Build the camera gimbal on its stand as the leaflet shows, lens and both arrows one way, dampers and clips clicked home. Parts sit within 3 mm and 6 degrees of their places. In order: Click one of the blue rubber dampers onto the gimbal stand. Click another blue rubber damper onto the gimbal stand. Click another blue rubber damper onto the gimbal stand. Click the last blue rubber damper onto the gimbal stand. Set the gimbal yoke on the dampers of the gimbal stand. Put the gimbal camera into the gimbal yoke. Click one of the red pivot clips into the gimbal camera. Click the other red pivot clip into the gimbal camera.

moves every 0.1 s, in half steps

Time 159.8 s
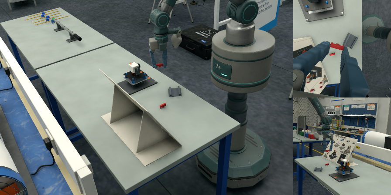C534 R500683591501600499599499515034e560548615

R437488551502468500500
R438492551502468502500
R437494552501468502500
R439496552500466500500
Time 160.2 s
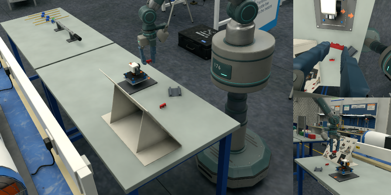C534 R486682602501600500592499539034e553551620

R437498551500468500500
R437502550501476503500
R441508545501484503500
R460522532501492503500
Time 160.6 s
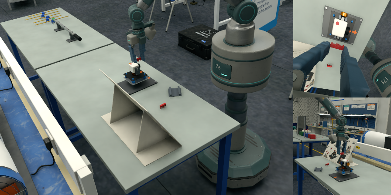C534 R472684613502600500584499554034e545557625

R480534516
R495528504
R501516498
R506506499500500500500
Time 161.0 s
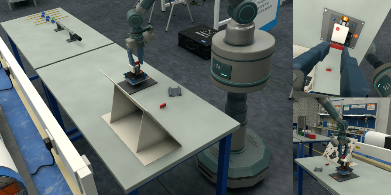C534 R471689614501600500584499554034e541561626

hold
hold
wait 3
R505498496
hold
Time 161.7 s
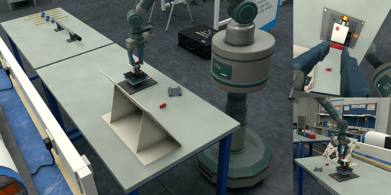C534 R471690614501600500584499554034e540561626

hold
hold
R503498499
R503500499
R503502499
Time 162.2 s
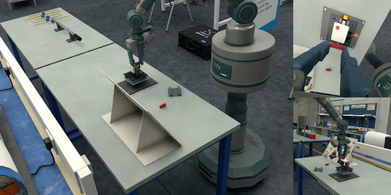C534 R471690614501600500584499554034e540561625

R504504498
R504506498
R504504500
R504502500
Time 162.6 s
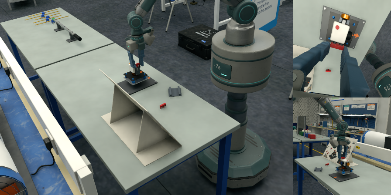C534 R471692614501600500584499554034e540562625

R503500499
hold
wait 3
R503498502
R502500504
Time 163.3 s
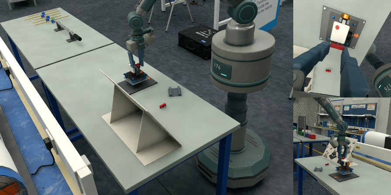C534 R471692614501600500584499554034e540562625

hold
R502500501
R503500499502500501500
R503502499
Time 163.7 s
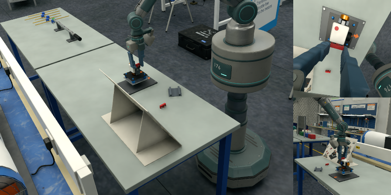C534 R471693614501600501584499554034e539562625

hold
R503502499
hold
R503502499
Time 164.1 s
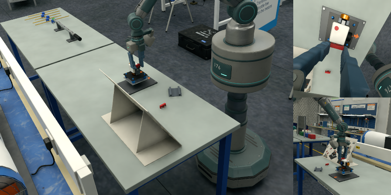C534 R471693614501600501584499554034e539563625

hold
R503500499
R503500499
R503500499
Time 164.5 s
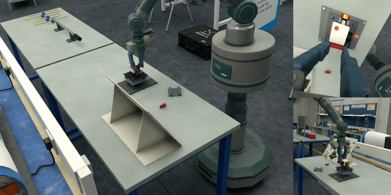C534 R471694614501600501584499554034e538563625

hold
R503498499
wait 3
R503500499
R503506499
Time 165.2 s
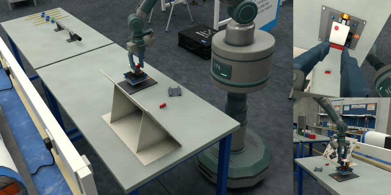C534 R471695614501600501584499554034e538563625

R503510499
R503510499
hold
hold
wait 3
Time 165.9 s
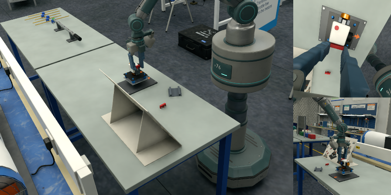C534 R471695614500600501584499554034e538564625

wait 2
R503500499
R504500500500500500515
R504500500500500500507
hold
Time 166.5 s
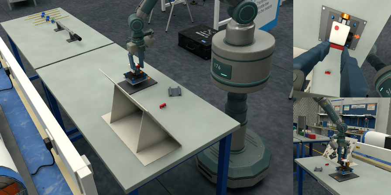C534 R471695614500600501584499554036e538564625

R503500502
R504496500500500500506
hold
R507492500
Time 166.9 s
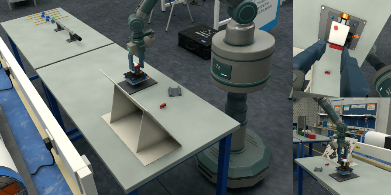C534 R471695614501600501584499554048e538564625

R507484500
R507476500
R507468497
R506462494
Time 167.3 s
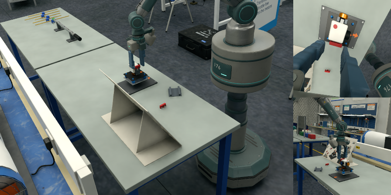C534 R472691614501600501584499554048e541561625

R505472496
hold
hold
hold
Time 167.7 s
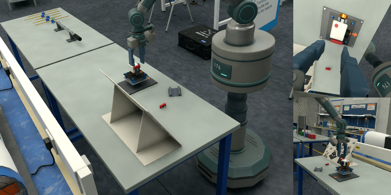C534 R473688614501600501584499554048e542560625

R504496493
R509494487500498500500
R515490476
R522488466
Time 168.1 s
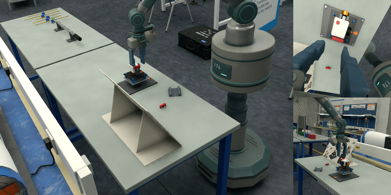C534 R474687611501600501584499555048e543559624

R529492452500498500500
R536502442
R535510439499496502500
R536516442
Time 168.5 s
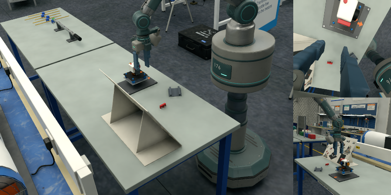C534 R480688599500600501583499556048e546557618

R537518443498498499500
R535520442498498499500
R535522442
R536522442500496500500
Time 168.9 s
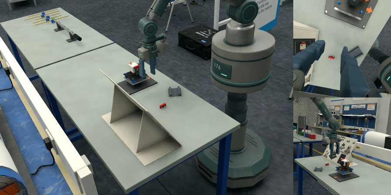C534 R487693587500600501582499557048e548558611

R536524442
R534526443497498500500
R532530446497498500500
R528536451499496502500
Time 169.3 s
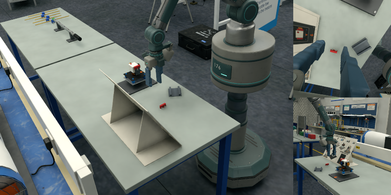C534 R494699574500600500581500559048e548561603

R522548459500496500500
R520554467
R514548478498498499500
R511538486497498500500
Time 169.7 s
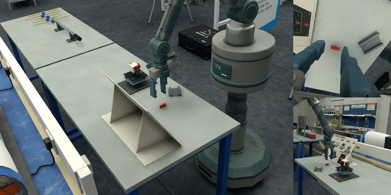C534 R498710567501600501579499561048e545568596

R506526492
R505514496
R503504500
hold
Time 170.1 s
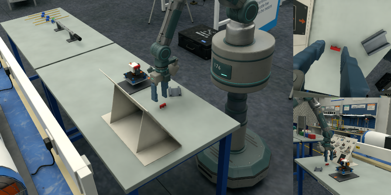C534 R499714565500600500579500561048e544570594

R502498501
hold
hold
hold
R500498503
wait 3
R502500501
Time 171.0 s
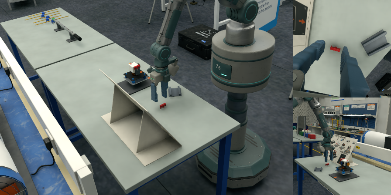C534 R499714566500600500579500561048e544570594

R502502501
R504508501
R504512501
R504516501
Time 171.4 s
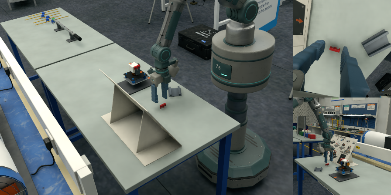C534 R499717566500600500579500561048e543572594

R503520500
R503524500
R502522501
R502518501500502500500
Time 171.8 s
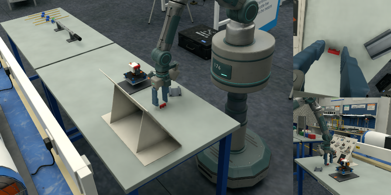C534 R499722566500600500579500561048e541575592

R502514501
R500508500
R500502500
R502500501
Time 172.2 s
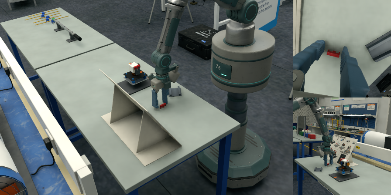C534 R499724565500600500580500561048e540577592

hold
hold
hold
R500498500500500500494
R498498499500500500490
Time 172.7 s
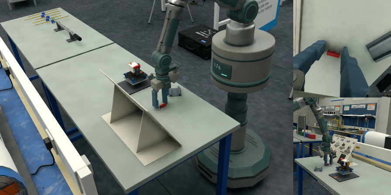C534 R499725565500600500580500561039e539577592

R500498497
R500498497
hold
hold
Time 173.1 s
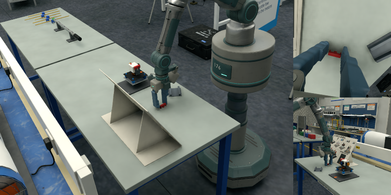C534 R499725565501600500580500561038e539578591

R502498501500500500496
hold
R502498501500500500490
hold
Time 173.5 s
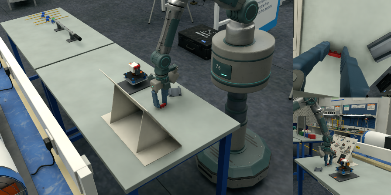C534 R499725565501600500580500561035e539578591

hold
hold
R502490501
R502482501
R502466501
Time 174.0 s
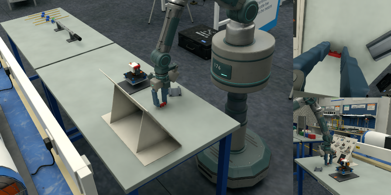C534 R499722565501600500580499561034e540577592

R500452503
R497434508
R492422517
R483424532500502500500
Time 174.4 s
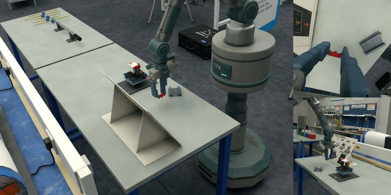C534 R497708567500600500580500561034e545568596

R475434546
R470442553500502500500
R468448556
R468450561502502501500
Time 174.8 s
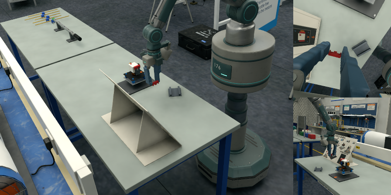C534 R490696579500600499580500559034e547561606

R468450561
R466452560501502498500
R465458561501504498500
R463464565
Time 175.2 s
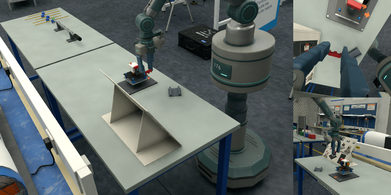C534 R483687592501600500582500558034e548557614

R463468567
R462476568502502501500
R461484570
R460490572500502500500
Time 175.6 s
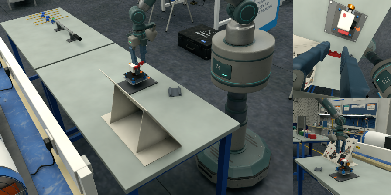C534 R474682608501600500582499557034e546557622

R460494572500502500500
R460496572502504501500
R462496571
R461500570
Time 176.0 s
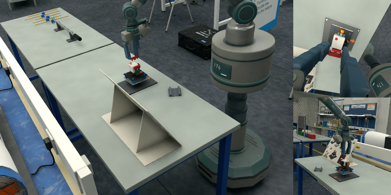C534 R464682623501600500583499555034e541560630

R461506566
R474520547499502502500
R487530527
R496528509502500501500
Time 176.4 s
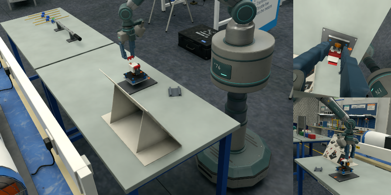C534 R459687633501600499584500555034e536565635

R502516501
R503506499
hold
hold
hold
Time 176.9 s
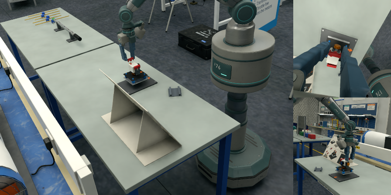C534 R459689633501600500584499555034e534567635

hold
hold
R504496498
hold
R504496498
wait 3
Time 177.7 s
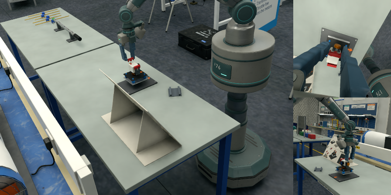C534 R459689632501600500584499555034e534567635

R503500499
R503504502
R503504502
R503504502
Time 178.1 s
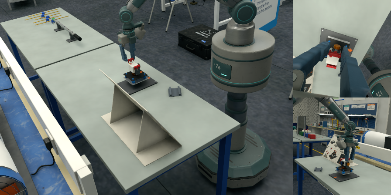C534 R459690633501600500584500555034e534567635

R504506501
R504506501
hold
hold
hold
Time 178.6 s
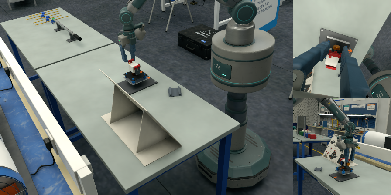C534 R459692633501600500584499555034e533568635

R503498499499502502500
hold
R503498499
R503500499
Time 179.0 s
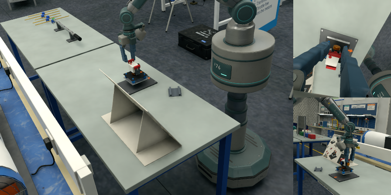C534 R459692633500600499584500554034e534568635

hold
R503500499
R503500499
R503502499
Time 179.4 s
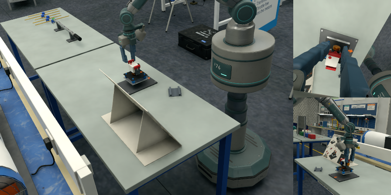C534 R459693633500600499584500554034e533568635

hold
R503500499
R503500499
R503500499
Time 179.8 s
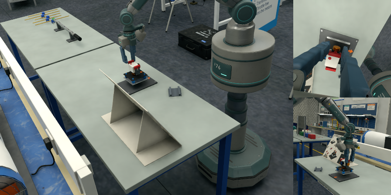C534 R459693633500600499584500554034e533568635

R503500499
R503502499
hold
hold
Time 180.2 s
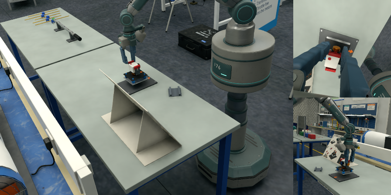C534 R459694633500600499584500554034e533569635

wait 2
R502502501
R502508501
R503512499
R503512499
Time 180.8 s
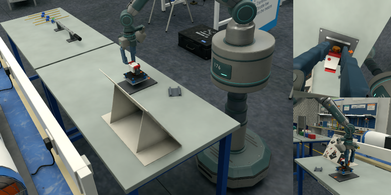C534 R459695633500600499584500554034e532569635

hold
hold
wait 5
R502500501
R502502501502500501515
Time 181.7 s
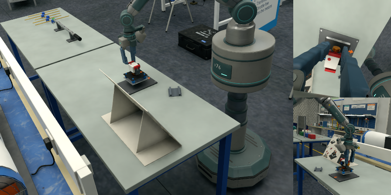C534 R459695633501600499584500554034e532570635

R502502501502500501507
hold
R503500499
hold
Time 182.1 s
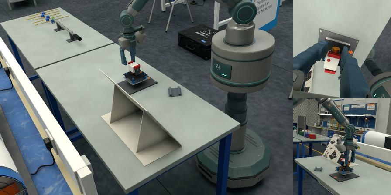C534 R459696633500600499584500554042e532570635

hold
R504496500500500500506
R504496500
R505492503
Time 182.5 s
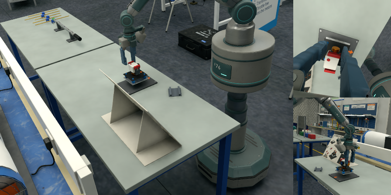C534 R459696633500600499584500554046e532569635

R505484503
R505478503
R502478504
R500482504
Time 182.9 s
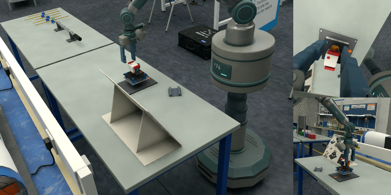C534 R459692634500600499584500554048e534568636

R497476508
R496468514500500500507
R491466530
R484470547500500500518
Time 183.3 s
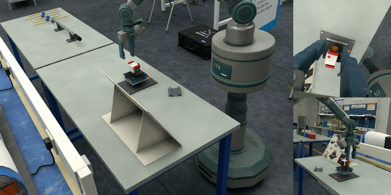C534 R458687638500600499584500554052e535566638

R480478556
R479484558500500500511
R479486558
R479488558502500501511
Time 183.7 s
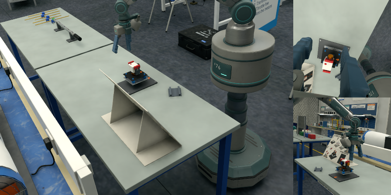C534 R453683650501600499584500554076e533568644

R478488557
R479488555502500501503
R483490549
R490492538
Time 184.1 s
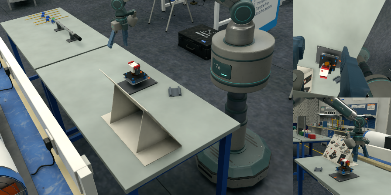C534 R448681662501600500584500554090e531572650

R494492525
R497494515
hold
hold
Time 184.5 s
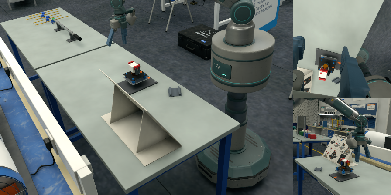C534 R446681666500600500584500554090e530573652

hold
R503496499
hold
hold
